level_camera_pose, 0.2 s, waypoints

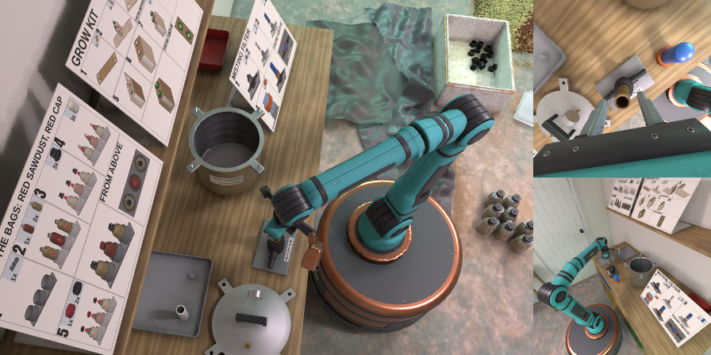R 61 1377 526, -12 99 9, 61 0 79, 52. Base. Camera 1546, 2 89 45, 100 -2 0
R515844381488599509561500579052 B500500500

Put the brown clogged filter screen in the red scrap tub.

R515847382488599509561500579052
